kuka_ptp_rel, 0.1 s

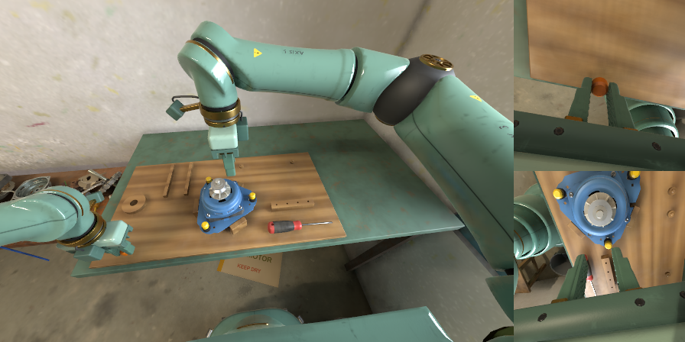R joints 106 8 -85 92 -123 118 -46, 443 23 231, -1 0 -100, 100 0 -1, 33. L joints 106 76 -123 133 96 -83 84, 338 324 49, 0 0 -100, 1 -100 0, 21. Torso joints 291. Base. Camera 163 -8 523, 65 -7 -75, -11 -99 0

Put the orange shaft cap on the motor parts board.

R: PTP_REL {A1 -0.81, A2 -1.65, A3 -0.56, A4 -1.98, A5 -0.41, A6 -0.94, A7 0.07}
L: PTP_REL {A1 -0.94, A2 -0.50, A3 -0.22, A4 -0.53, A5 -1.22, A6 1.02, A7 -0.01}
L: GRIP(0.4)
